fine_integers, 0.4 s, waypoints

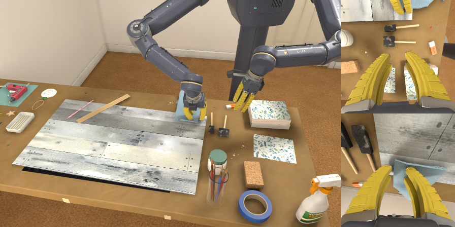R 389 -392 764, -21 18 -96, -34 -93 -10, 33. L 476 -229 879, -6 -25 -97, -97 25 0, 35. Camera 1334 -637 1607, -76 10 -65, 14 99 -1
38905,-39169,76398,-29357,5043,3554,3283,47605,-22918,87911,17930,-23152,2313,3535

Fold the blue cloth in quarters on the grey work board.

38911,-39147,76267,-29255,5046,3560,27,47612,-22932,87901,17931,-23150,2311,3407
